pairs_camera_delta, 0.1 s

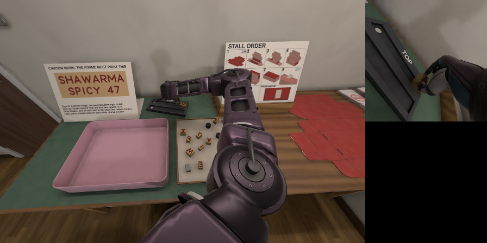R -26 -123 714, 27 49 83, -1 -86 51, 13, tips 14 22 104, 14 57 105, 5 38 53, -8 36 47, -18 35 43. Base. Head -49 49. Camera 526, 0 -66 -75

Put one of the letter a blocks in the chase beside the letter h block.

position x=-5 y=-7 z=+11 rotation rx=+0.9 ry=+5.3 rz=+5.3 grip=-13 thumb thumb_x=+2 thumb_y=+18 thumb_z=-5 index index_x=+2 index_y=-17 index_z=-6 middle middle_x=+0 middle_y=+0 middle_z=+0 ring ring_x=+0 ring_y=+0 ring_z=+0 little little_x=+0 little_y=+0 little_z=+0 | base forward=+0 left=+0 turn_left=+0.0 | head pan=+0.1 tilt=+0.0
